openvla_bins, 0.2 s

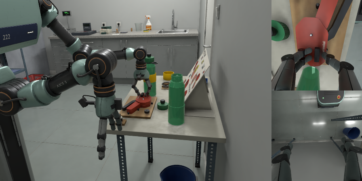R -79 146 676, 5 93 35, 20 -36 91, 126, tips 0 -75 146, 12 74 147, -12 74 147. L 38 16 1290, 5 93 36, -97 -4 25, 25, tips 0 22 145, 12 -20 147, -12 -20 147. Base. Camera 536, -5 -93 -36

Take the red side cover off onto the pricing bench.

128 128 128 128 128 128 255 128 128 128 128 128 128 128 128 128 128 128 128 128 128 128 30 128 124 128 128 133 128 128 132 128 128 128 128
